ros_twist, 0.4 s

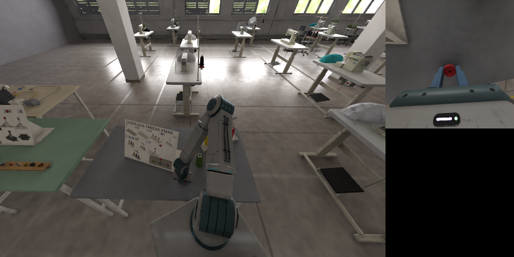R 339 4 30, 0 0 -100, -63 -78 0, 29. Base. Head -27 44. Camera -3 113 867, 64 -33 -70, -46 -89 0

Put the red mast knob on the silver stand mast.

twist: {linear: {x: 0.042, y: -0.071, z: 0.194}, angular: {x: 0.00, y: 0.00, z: 0.00}}
gripper: {position: 0.000}
cmd_vel: {linear: {x: 0.000, y: 0.000}, angular: {z: 0.000}}
head: {pan: 0.00, tilt: 0.00}
